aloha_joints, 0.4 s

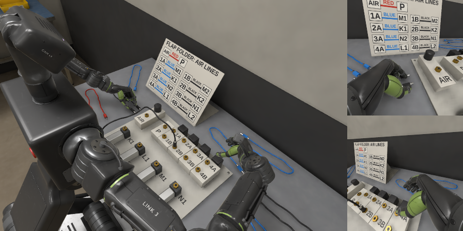R joints 60 82 -64 95 130 -48 -2, 468 -332 158, -11 67 -73, 99 17 1, 60, tips 15 10 125, 21 84 125, 4 85 125, -12 85 122, -28 87 110. L joints 90 78 -131 127 -2 -16 131, 384 195 30, 3 -66 -75, -100 -5 0, 11, tips 15 -28 124, 16 -65 125, 7 -44 74, -10 -40 66, -21 -39 60. Torso joints 410. Base. Camera -28 -564 826, 48 51 -71, 76 -64 6
[1.578, 1.361, -2.280, 2.216, -0.038, -0.279, 2.293, 0.12, 0.015, -0.028, 0.124, 0.016, -0.065, 0.125, 0.007, -0.044, 0.074, -0.010, -0.040, 0.066, -0.021, -0.039, 0.060, 1.039, 1.432, -1.124, 1.650, 2.270, -0.841, -0.039, 0.62, 0.015, 0.010, 0.125, 0.021, 0.084, 0.125, 0.004, 0.085, 0.125, -0.012, 0.085, 0.122, -0.028, 0.087, 0.110, 0.410, 0.000, 0.000, 0.000]

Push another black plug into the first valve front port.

[1.388, 1.339, -2.144, 2.175, -0.178, -0.291, 2.398, 0.12, 0.015, -0.029, 0.124, 0.015, -0.065, 0.126, 0.006, -0.044, 0.075, -0.010, -0.041, 0.066, -0.021, -0.039, 0.060, 1.051, 1.433, -1.137, 1.651, 2.273, -0.840, -0.040, 0.62, 0.015, 0.010, 0.125, 0.021, 0.084, 0.125, 0.004, 0.085, 0.125, -0.012, 0.085, 0.122, -0.028, 0.087, 0.110, 0.409, 0.000, 0.000, 0.000]
